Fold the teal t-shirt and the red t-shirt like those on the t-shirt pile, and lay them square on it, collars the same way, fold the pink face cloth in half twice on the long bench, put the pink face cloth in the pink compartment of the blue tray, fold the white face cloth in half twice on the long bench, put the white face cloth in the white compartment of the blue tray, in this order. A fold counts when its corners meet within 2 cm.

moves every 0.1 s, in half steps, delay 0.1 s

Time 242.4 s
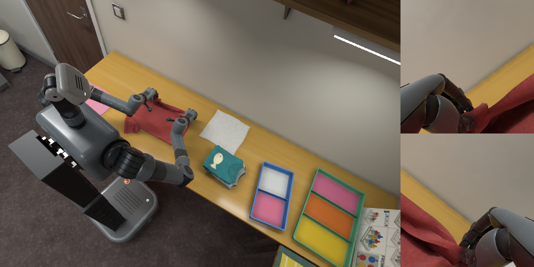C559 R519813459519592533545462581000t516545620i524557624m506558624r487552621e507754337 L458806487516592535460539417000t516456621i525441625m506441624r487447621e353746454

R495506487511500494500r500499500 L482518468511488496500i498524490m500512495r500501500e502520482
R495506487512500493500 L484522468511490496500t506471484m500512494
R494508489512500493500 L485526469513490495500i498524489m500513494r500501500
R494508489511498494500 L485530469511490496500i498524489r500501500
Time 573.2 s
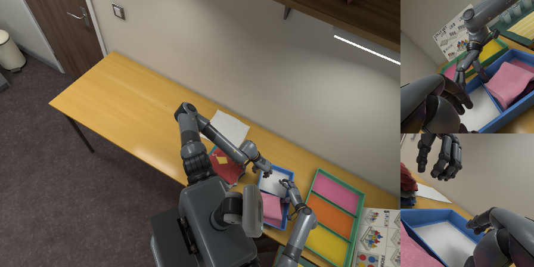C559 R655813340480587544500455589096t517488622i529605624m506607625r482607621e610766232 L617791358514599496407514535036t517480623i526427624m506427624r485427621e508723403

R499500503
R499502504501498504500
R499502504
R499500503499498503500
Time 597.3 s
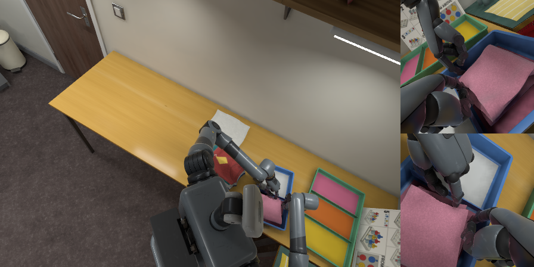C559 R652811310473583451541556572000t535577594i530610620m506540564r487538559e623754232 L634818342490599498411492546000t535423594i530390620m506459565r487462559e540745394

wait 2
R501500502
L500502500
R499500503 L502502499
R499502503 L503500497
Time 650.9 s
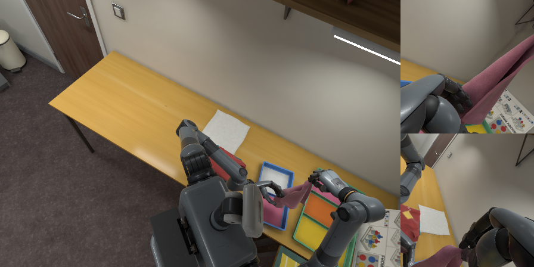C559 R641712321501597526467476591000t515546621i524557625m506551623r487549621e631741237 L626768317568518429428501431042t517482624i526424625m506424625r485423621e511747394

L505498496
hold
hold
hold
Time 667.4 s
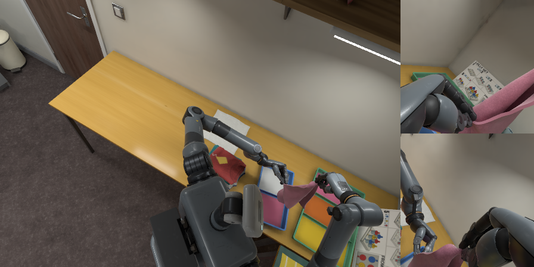C559 R648713320501597524500476597000t515546621i524557625m506551623r487549621e631743233 L636764338532521408405500468000t513453622i524450625m506447626r487452621e517729403

R503502497499508503500 L503492508504504501500
R507502495500512500500 L503490514509508501500
R510502492500516500500 L505486519513510502500e507478506
R512504491501520502500 L510480526515510501500
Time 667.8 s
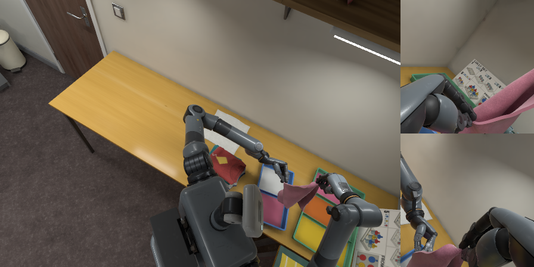C559 R649714319502597524507476597000t515546621i524557625m506551623r487549621e631743233 L637763340528526407404501472000t513453622i524450625m506447626r487452621e518727404

R514504491501524504500 L511476530518512502500
R517504489501528504500 L514474533522514501500t509469481
R521504488501530502500 L516472532523514500500
R520506486501530502500i498477489 L514472533523512500500
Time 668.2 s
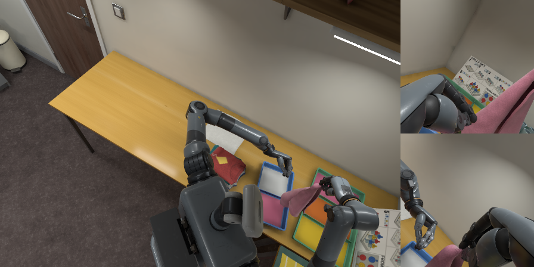C559 R653715317504597524526476594000t515547621i524557625m506552623r487549621e630744230 L639758346519539410402504481000t513450621i523453624m506445626r487452621e521721405

R517506487501530504500 L509470531525512499500t504507502i500496501m500504498r500496500
R515504488501530504500 L506468528525512499500
R516504490501530504500 L506466521525510497500t504502501i500499500m500505498
R513504489501526504500 L505470513523506498500t505484494i499509496m500509496r500499500
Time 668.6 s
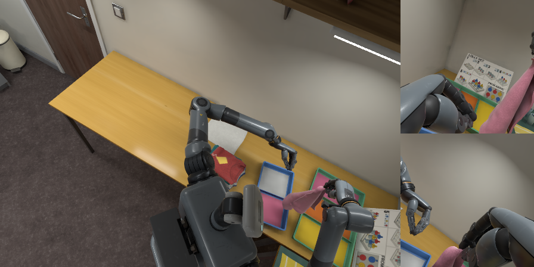C559 R657716314507597524546476585000t515547621i524556625m506552623r487549621e629745228 L641752353511555417401507491000t514455622i524450624m506446626r487449621e523714406

R511504490503522503500 L505472507523502498500t506482492i499511495m500509495
R511506490504520505500 L501470502522500496500t505490496i499506497m500507496
R511506490504520505500 L500468500522496496500t505492497
R509506488504518505500 L499470498525494497500t506484493i499509496m500510495
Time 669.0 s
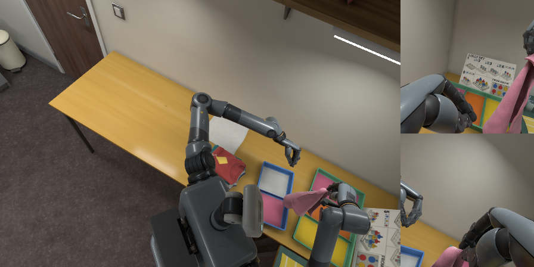C559 R659717312507597525561476576000t515547621i524556625m506552623r487549621e628746226 L641747355512568427401510494000t513453622i524451624m506445626r487449621e524708406

R507508489507518506500 L499470498525492497500t506480491i499512495m500511495
R506510487507518508500 L499468498526490497500t506481491
R507508485510518509500 L499468498526488497500t506486494i499509496m500510496
R507510485510518509500 L499466498526486497500t505489496i500506497m500509496
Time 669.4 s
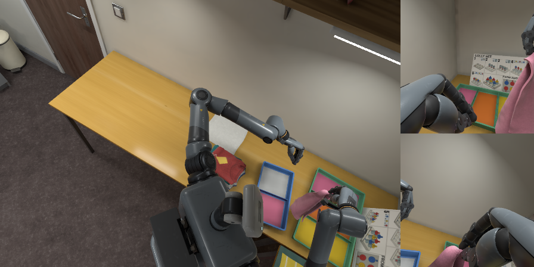C559 R661719310506596529572476565000t515547621i524556625m506552623r487549621e627749225 L642740355517580443402514490000t513452622i524452624m506445626r487449621e522700406

R508510486510516509500 L499466496526484497500t505491497i500505498m500508496
R508510486511516507500 L499464496526484497500t505492497
R506508487511516507500 L499466498527484499500t505492497i500505498m500507496e508484497
R506510487511514507500 L499468496525484499500t505493497i500505498e512486498
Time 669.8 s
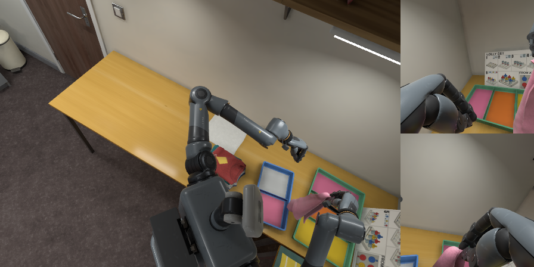C559 R662721307504593536581476554000t515547621i524556625m506552623r487549621e623753223 L642734356524589462404519481000t513453622i524451624m506446626r487449621e521696405

R505510485511512507500 L499470496523484500500t505490496i500506497m500508496
R505510485511512507500 L501474496522486501500t506485494i499509496m500509496
R505508490508510505500 L501478497519488499500t506481491i499511495m500510495
R504506492508508504500 L501482496517488500500t506482492
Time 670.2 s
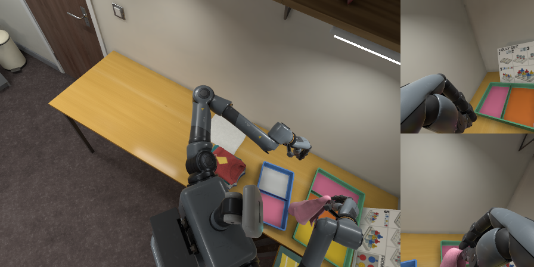C559 R663723304503590543586476544000t515547621i524556625m506552623r487549621e620757222 L642728356528594481406522474000t513452622i524451624m506445626r487449621e525694405

R502506495507508502500 L501486497513490502500t506485493i499509496m500510495
R502504495505506502500 L501488497509494501500t506484493
R501502497 L500492500506496500500
R499502498 L497496499
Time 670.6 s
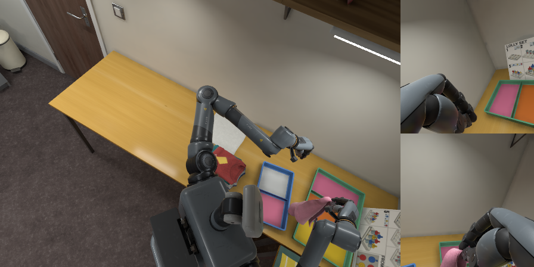C559 R664724303504588547589476539000t515547621i524556625m506552623r487549621e617760221 L642725356528595491408524470000t513452621i524452624m506445626r487449621e529694405

Lt506485493
hold
Lt506484493
L500500500t506482492i499510495
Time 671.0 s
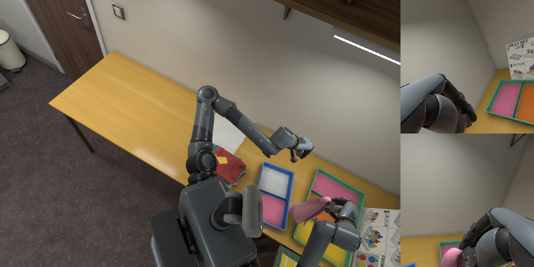C559 R664724303504588547589476539000t515547621i524556625m506552623r487549621e617760221 L642725356529595492408525470000t513452621i524452624m506445626r487449621e529694405

hold
Lt506483493
Lt506484493i499509496
Lt506485493i499508496
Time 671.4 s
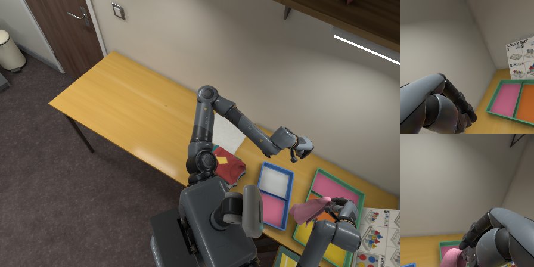C559 R664724303504588547589476539000t515547621i524556625m506552623r487549621e617760221 L642725356529595492408525470000t513452622i524452623m506445626r487449621e529694405

Lt506487495i499507497m500509496
Lt506487494m500509495
Lt506486494i499508496
Lt506487494i499508496
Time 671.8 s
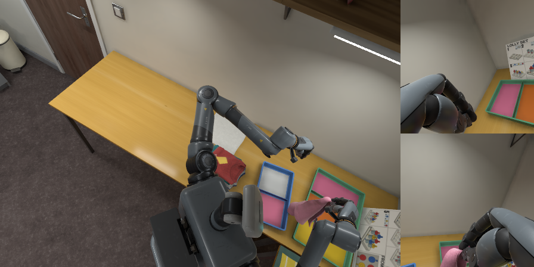C559 R664724303504588547589476539000t515547621i524556625m506552623r487549621e617760221 L642725356528595492408525470000t513452622i524451624m506445626r487449621e529694405

Lt506483492i499510495m500510495
Lt507480490i499512494m500512494
Lt507478489i499513494
Lt507478489
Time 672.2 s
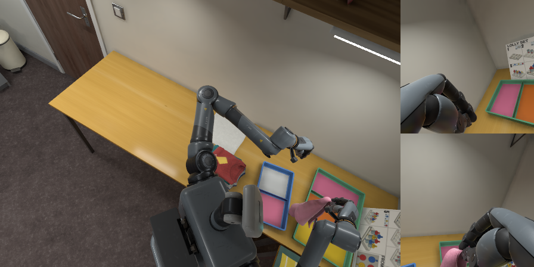C559 R664724303504588547589476539000t515547621i524556625m506552623r487549621e617760221 L642725356529595492408525470000t513451621i524452623m506445626r487449621e529694405

hold
Lt507482491i499510495m500511494
Lt506482492
Lt507482491
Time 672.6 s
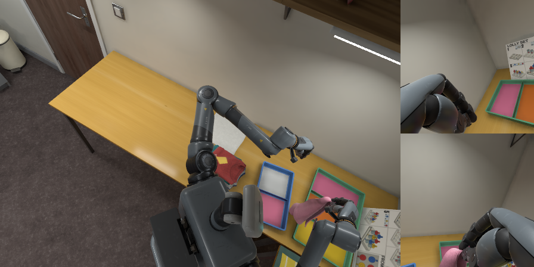C559 R664724303504588547589476539000t515547621i524556625m506552623r487549621e617760221 L642725356529595492408525470000t513451621i524452623m506445626r487449621e529694405

Lt507481491i499511495
hold
hold
Lt506483492i499510495m500511495
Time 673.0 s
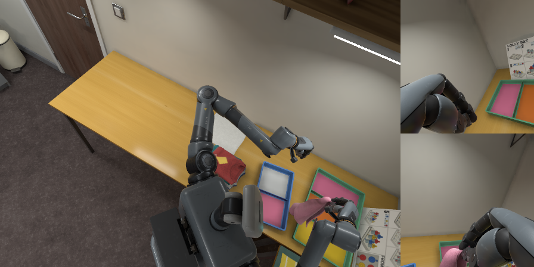C559 R664724303504588547589476539000t515547621i524556625m506552623r487549621e617760221 L642725356529595492408525470000t513451621i524452623m506445626r487449621e529694405

hold
hold
hold
Li499509496
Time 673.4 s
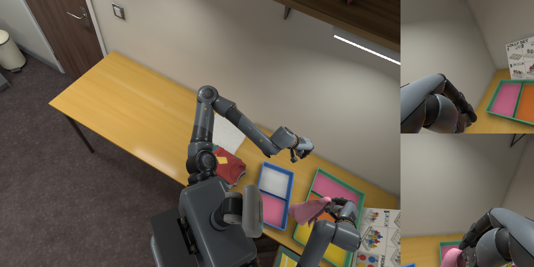C559 R664724303504588547589476539000t515547621i524556625m506552623r487549621e617760221 L642725356529595492408525470000t513451621i524452623m506445626r487449621e529694405

hold
Lt506484493
hold
Lt506485493i499509496
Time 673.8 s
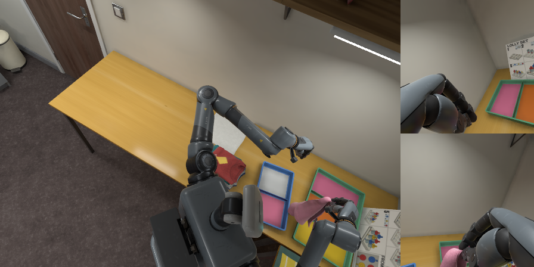C559 R664724303504588547589476539000t515547621i524556625m506552623r487549621e617760221 L642725356529595492408525470000t513451621i524452624m506445626r487449621e529694405

Lt506486494i499508496m500510495
hold
Lt506485493
Lt506484493i499509496
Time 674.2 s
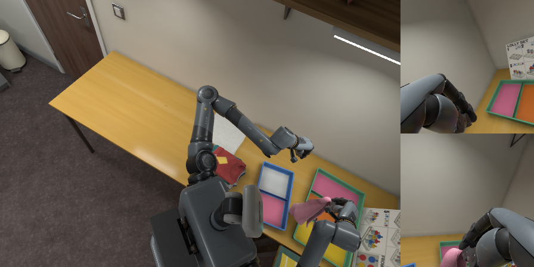C559 R664724303504588547589476539000t515547621i524556625m506552623r487549621e617760221 L642725356529595492408525470000t513452621i524452623m506445626r487449621e529694405

Lt506483492m500511494
Lm500511495
Lt506484493
hold
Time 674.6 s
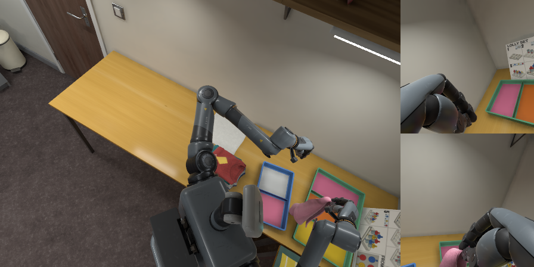C559 R664724303504588547589476539000t515547621i524556625m506552623r487549621e617760221 L642725356529595492408525470000t513451621i524452624m506445626r487449621e529694405

Lt506486494i499508496m500510495
Lt506488495i499507497
Lt506487495
Lt506486494
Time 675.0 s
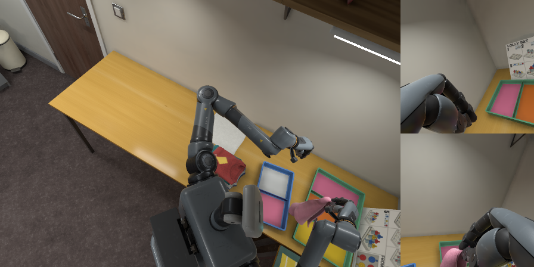C559 R664724303504588547589476539000t515547621i524556625m506552623r487549621e617760221 L642725356529595492408525470000t513452621i524452624m506445626r487449621e529694405

Lt506487494m500509495
Lt505488495
Lt506487494
Lt506483492i499510495m500511495
hold
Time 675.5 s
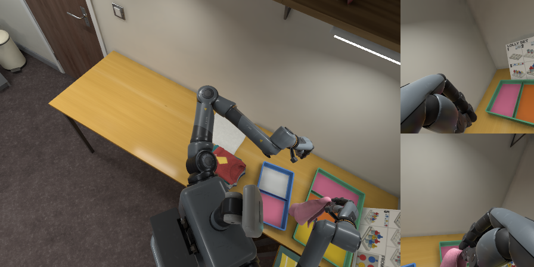C559 R664724303504588547589476539000t515547621i524556625m506552623r487549621e617760221 L642725356529595492408525470000t513452621i524452624m506445626r487449621e529694405

Lt506481491i499511494
Lt506483492i499509495
R500498500 Lt507482492
L499502503498502501500t507480490i499511495m500512494
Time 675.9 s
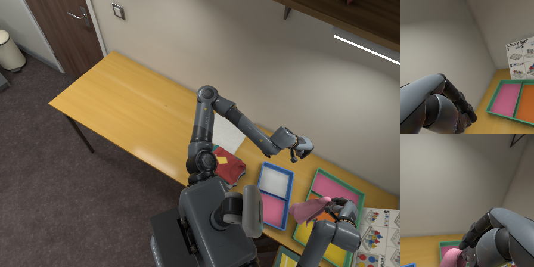C559 R664724303504588547589476539000t515547621i524556625m506552623r487549621e617760221 L642725356529595492408525470000t513451621i524453623m506445627r487449621e529694405

R498498501500498500500 L499506503496504499500t507482491i499510495m500511494
R497496503500494500500 L499508503493506498500t505493497i500503499m500507496r500498500
R495494504500492500500 L498510505489506500500t504506501i500495500m500501497r500496500
R492494503500490500500 L498514507487508500500t503512502i501490501m500497498r499494500
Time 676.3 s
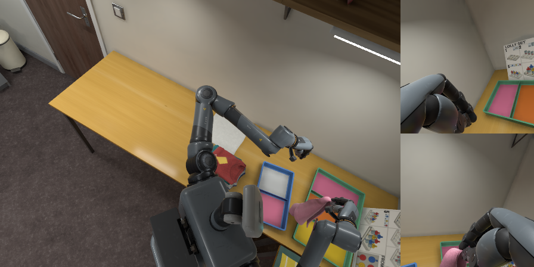C559 R664724303503588547588476541000t515547621i524556625m506552623r487549621e617759221 L642726356529595488407524472000t513451621i524452623m506445626r487448621e528694405

R493494505500490500500 L498516507485512499500t504511502i501492501m500499498r500496500
R494492507500488500500 L498520507483514500500t503512503i501492502m500497500r500496500
R494492507499486498500 L498524507481514501500t501507501i500495501m500496500r500496500
R494492507499484498500 L497526510479514501500
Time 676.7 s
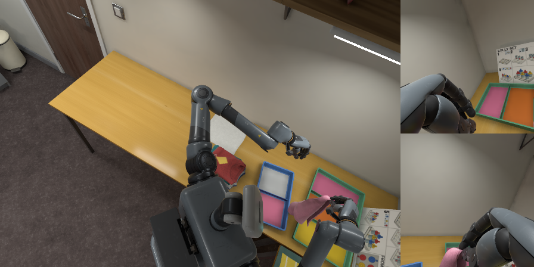C559 R662723304499588547584476548000t515547621i524556625m506552623r487549621e618759222 L641729357527593476405521477003t517463623i524443624m506443624r486443621e523694405

R494492507498482501500 L495526510477514500500t500504500i500496500m500496500r500496500
R491492505498480501500 L495530510475514501500
R489492506499480498500 L497530510475514501500t500504500i500496500m500496500r500496500
R492490507499480498500 L497530510475514503500
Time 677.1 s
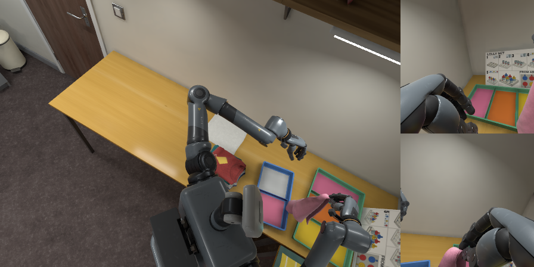C559 R661721306493589545577476559000t515547621i524556625m506552623r487549621e620757223 L640735358523588458403518484014t516468623i525438625m506438624r486438621e519695405

R493490509499480498500 L498530511475512503500t500504500i500496500m500497500r500496500
R491490512497478499500 L497530510475510503500m500498500
R490490512497478499500 L496530508475510503500t500504500i500496500m500497500r500496500
R489488510500478500500 L496532508476510505500
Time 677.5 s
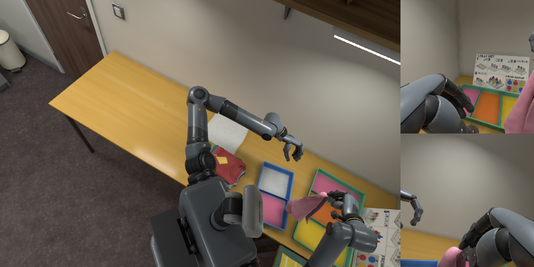C559 R659719308488590543567476570000t515547620i524556625m506552623r487549621e622755224 L640741360517578440401514490022t516472623i525434625m506434624r486434621e519697405

R489488510500478500500 L496530506478508504500t500503500i500497500m500497500r500497500
R489490510499478498500 L497528503480506503500
R488490509499478498500 L497526503480504503500t501503500i500497500m500497500r500497500
R488490509499480498500 L496528501478502504500
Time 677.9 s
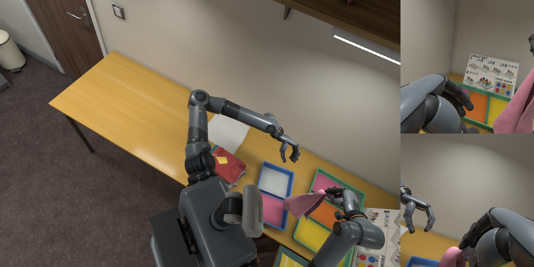C559 R656717310482590539554476581000t515548620i524556625m506552623r487549621e624753227 L639747360512567427401510494028t516475623i526431625m506431624r485430621e521704406

R488490509499480498500e507490519 L494530500477498502500t500504500i500497500m500496500r500497500
R488490509499480498500 L493532498477496502500t500503500
R489492510499482498500 L492534496477494502500t500504500i500497500m500496500r500497500
R491492510499482498500 L488538491475494503500i500497500
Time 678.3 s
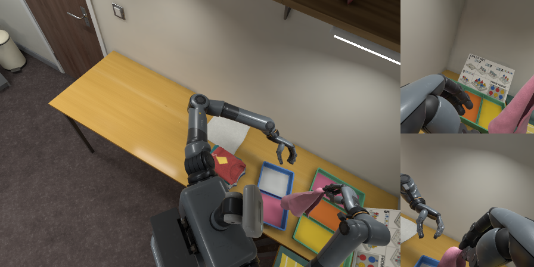C559 R654715312477591536541475588000t515548620i524556625m506552623r487549621e626750230 L638753360511555417401507492035t517479623i526427625m506427624r485427621e521711406

R492492507500482500500 L488538491475492503500t500504500i500496500m500497500r500496500e483552494
R493492505500484500500 L490538489475492503500e481562490
R491492505499486498500 L490536491477492500500t500503500i500497500m500497500r500497500e480564486
R493494505499488498500 L491534493478490499500e479560484
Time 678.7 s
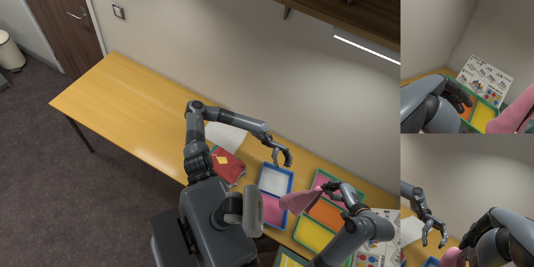C559 R652713314474591532529475593000t515548620i524556625m506552623r487549621e628748233 L636760358515539409401503485043t517483623i526423625m506423624r485423621e518722405

R493496505500490500500 L491532493481492501500t500503500i500498500m500497500r500498500e483556483
R495496504500492500500 L493528492485492499500t500502500e483550483
R497496503500494500500 L495522493487494498500r500498500e486540484
R499496503500496500500 L496514495491496499500t500501500i500499500e489530487
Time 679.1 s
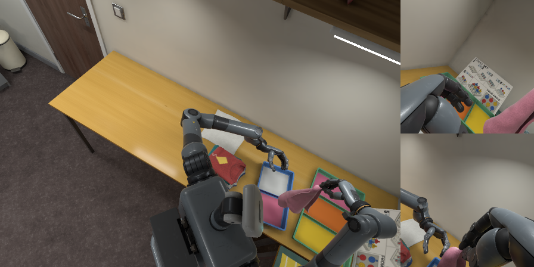C559 R650712315472591530521476595000t515548620i524556625m506552623r487549621e629746234 L634766356521526406402501479048t517486623i526421625m506420624r485421621e514734401

L499506496496498499500e492520490
R498500501500498500500
L499500498
R500500500
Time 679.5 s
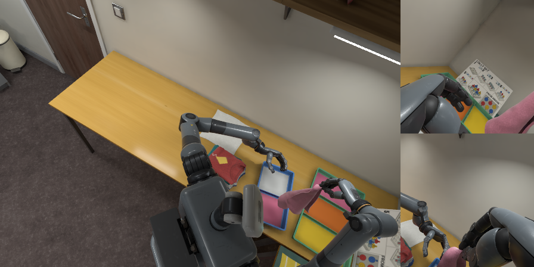C559 R650712315471591529519476595000t515548620i524556625m506552623r487549621e629746235 L634768356523522405403501477050t517486623i527420625m506420624r484420621e512738399

hold
hold
hold
hold
hold
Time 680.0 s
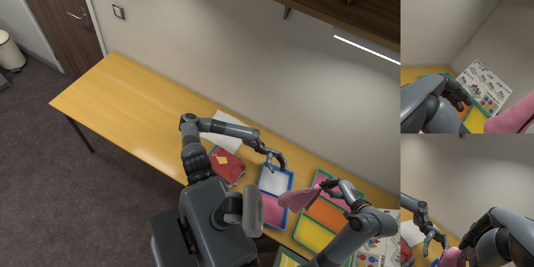C559 R650712315471591529519476595000t515548620i524556625m506552623r487549621e629746235 L634768356523522405403501477050t517486623i527420625m506420624r484420621e512738399

hold
hold
hold
hold
hold
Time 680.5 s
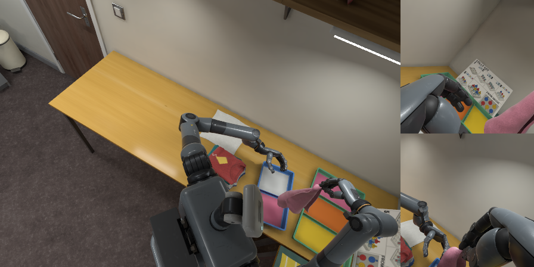C559 R650712315471591529519476595000t515548620i524556625m506552623r487549621e629746235 L634768356523522405403501477050t517486623i527420625m506420624r484420621e512738399

hold
hold
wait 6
L498500494500498500500
L497500486t500499500i500501500m500501500r500501500
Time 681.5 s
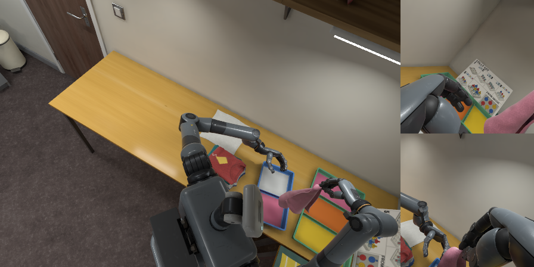C559 R650712315471591529519476595000t515548620i524556625m506552623r487549621e629746235 L634768356523522405403501477050t517486623i527420625m506420624r484420621e512738399

L496500478498496501500
L497500469498494501500m500500501
L496500459497492499500t500499500m500501500r500501500
L494500453497490499500r500502500
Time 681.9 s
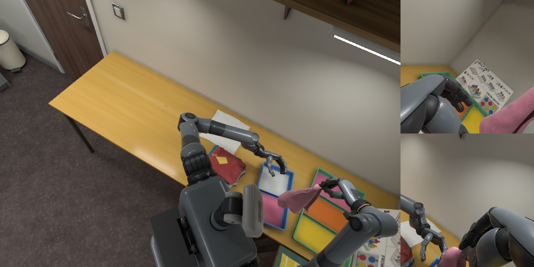C559 R650712315471591529519476595000t515548620i524556625m506552623r487549621e629746235 L633768350526521406404500473048t517486623i526421625m506420625r484421621e511738399

L494500449498490501500t500495500i500503500m500502500
L493500447500490500500t500498500i500502500m500502500r500502500
L493498445499490498500t500494500i500504500m500502500
L493498445497490499500t500500501i500501500r500501500
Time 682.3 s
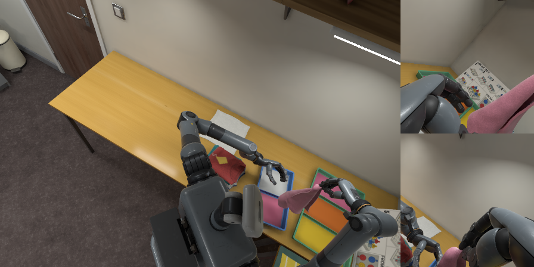C559 R650712315471591529519476595000t515548620i524556625m506552623r487549621e629746235 L632768339533520408406501466043t517483623i526423625m506423625r485423621e511736400

L493498447497492499500t500501500
L495500451500492500500t500502500
L498502460500494500500
L501502468
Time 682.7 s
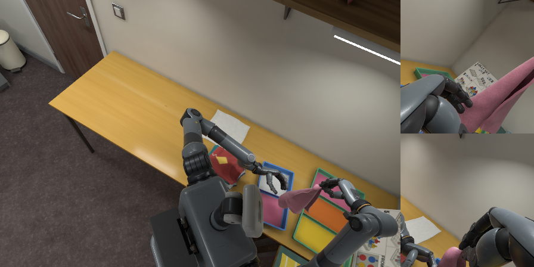C559 R650712315471591529519476595000t515548620i524556625m506552623r487549621e629746235 L631768328539518410408501460042t517483624i526424625m506423625r485423621e515732402

L505502473
L506500476
L507500478
L507500478
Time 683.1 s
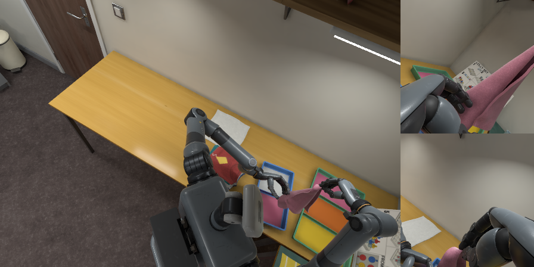C559 R650712315471591529519476595000t515548620i524556625m506552623r487549621e629746235 L633768323540518410409501460042t517483624i526424625m506423625r485423621e520732402

L507500478
L507500478
L510498479
L510496479
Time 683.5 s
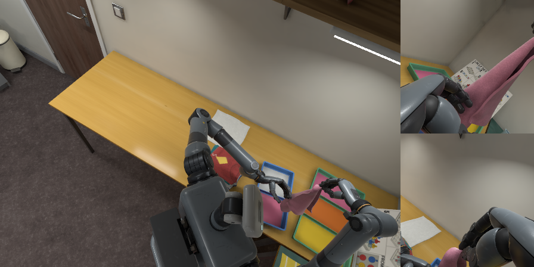C559 R650712315471591529519476595000t515548620i524556625m506552623r487549621e629746235 L634768318540518410409501460043t517483624i526424625m506423625r485423621e525732402

L510498481
L508500482
L507498485
L505500485
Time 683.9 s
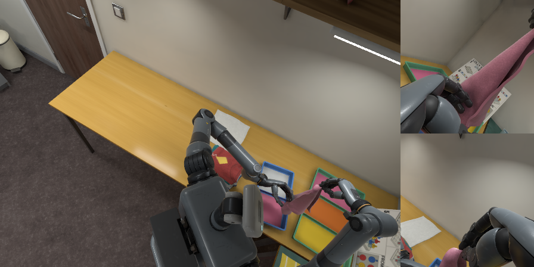C559 R650712315471591529519476595000t515548620i524556625m506552623r487549621e629746235 L636768314540518410409501460043t517483624i526424625m506423625r485423621e530732402

L506500487e521496499
L507500489e521494499
L507500491e516496498
L505500492
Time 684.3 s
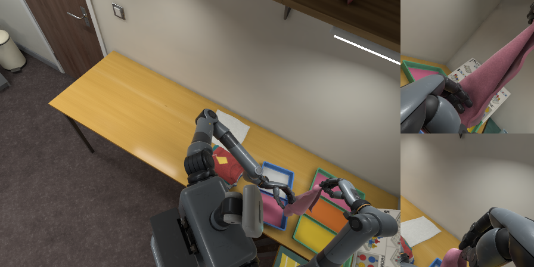C559 R650712315471591529519476595000t515548620i524556625m506552623r487549621e629746235 L638768312540518410409501460043t517483624i526424625m506423625r485423621e534731402

L504500494
hold
hold
L500498500
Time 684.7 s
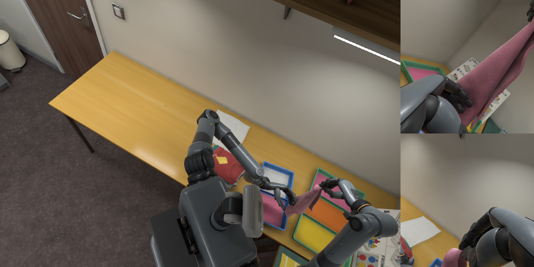C559 R650712315471591529519476595000t515548620i524556625m506552623r487549621e629746235 L639768311540518410409501460043t517483624i526424625m506423625r485423621e536731401

hold
hold
L500500500
hold
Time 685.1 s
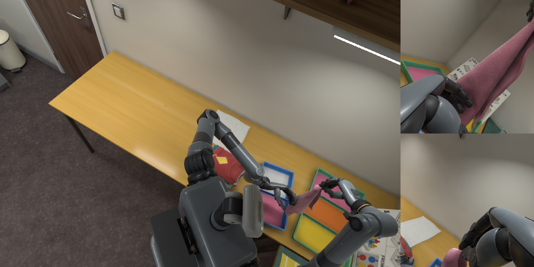C559 R650712315471591529519476595000t515548620i524556625m506552623r487549621e629746235 L639768311540518410409501460043t517483624i526424625m506423625r485423621e536731401

hold
hold
hold
hold
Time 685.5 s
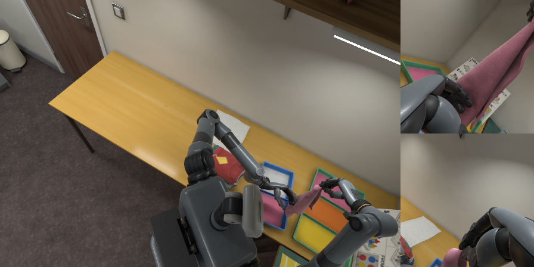C559 R650712315471591529519476595000t515548620i524556625m506552623r487549621e629746235 L639768311540518410409501460043t517483624i526424625m506423625r485423621e536731401

hold
hold
hold
hold
